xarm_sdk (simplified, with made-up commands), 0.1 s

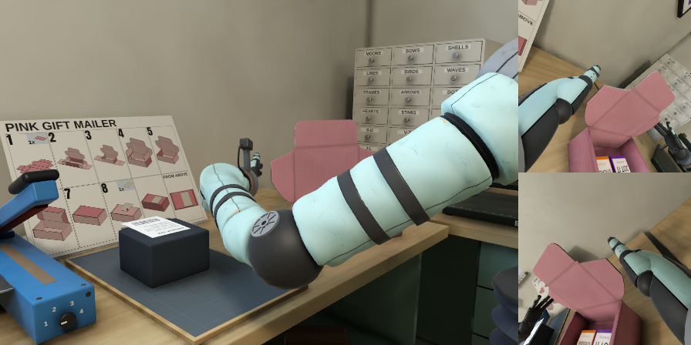R 602 -122 960, -1 100 0, 99 1 -10, 24, tips 48 87 62, 22 118 85, 3 129 86. L 608 200 961, -7 -100 1, -99 7 11, 24, tips 46 -87 62, 22 -118 84, 4 -129 85. Base. Camera -162 688 1118, 86 -48 -17, -49 -87 1
right.set_servo_cartesian([602.5, -122.3, 960.2, -89.8, -84.2, 0.5])
right.set_gripper_position(252)
right.move_thumb(47.5, 86.8, 62.3)
right.move_index(22.0, 117.6, 85.1)
right.move_middle(3.5, 128.9, 85.7)
left.set_servo_cartesian([608.1, 200.4, 960.8, 84.6, -83.8, 1.4])
left.set_gripper_position(251)
left.move_thumb(46.2, -87.2, 62.4)
left.move_index(22.5, -118.4, 84.2)
left.move_middle(3.8, -128.7, 85.4)
base.move(0.0, 0.0, 0.0)

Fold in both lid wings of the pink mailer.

right.set_servo_cartesian([611.1, -111.7, 961.7, -89.2, -84.0, -0.5])
right.set_gripper_position(250)
right.move_thumb(46.4, 87.3, 62.3)
right.move_index(22.2, 119.9, 81.8)
right.move_middle(3.5, 128.7, 85.9)
left.set_servo_cartesian([617.8, 187.0, 961.5, 85.8, -83.8, 0.5])
left.set_gripper_position(250)
left.move_thumb(46.6, -87.3, 62.8)
left.move_index(22.8, -120.5, 81.2)
left.move_middle(3.8, -128.6, 85.9)
base.move(0.0, -0.1, 0.0)
